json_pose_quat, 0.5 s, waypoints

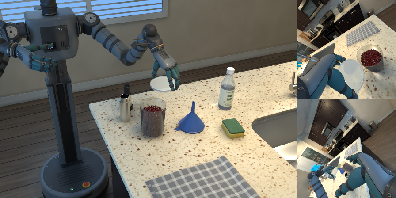R 393 -48 322, 6 99 -9, 98 -8 -17, 96, tips 15 -12 123, 21 106 124, 4 106 125, -13 107 122, -28 104 102. L 549 371 184, 2 1 -100, -94 -33 -2, 96, tips 15 18 121, 21 -108 123, 4 -109 123, -12 -103 122, -27 -99 105. Camera 1611 -147 859, -78 33 -54, 38 92 1
{"right": {"position": [0.393, -0.048, 0.322], "rotation": [0.503, -0.580, -0.456, -0.451], "gripper": 0.096, "thumb": [0.015, -0.012, 0.123], "index": [0.021, 0.106, 0.124], "middle": [0.004, 0.106, 0.125], "ring": [-0.013, 0.107, 0.122], "little": [-0.028, 0.104, 0.102]}, "left": {"position": [0.549, 0.371, 0.184], "rotation": [0.007, -0.815, 0.579, -0.005], "gripper": 0.096, "thumb": [0.015, 0.018, 0.121], "index": [0.021, -0.108, 0.123], "middle": [0.004, -0.109, 0.123], "ring": [-0.012, -0.103, 0.122], "little": [-0.027, -0.099, 0.105]}}

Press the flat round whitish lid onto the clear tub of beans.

{"right": {"rotation": [0.503, -0.579, -0.456, -0.451]}, "left": {"position": [0.560, 0.359, 0.183], "rotation": [0.007, -0.815, 0.579, -0.009], "thumb": [0.015, 0.009, 0.124], "index": [0.020, -0.102, 0.125], "middle": [0.003, -0.109, 0.123], "ring": [-0.013, -0.102, 0.122], "little": [-0.028, -0.102, 0.103]}}
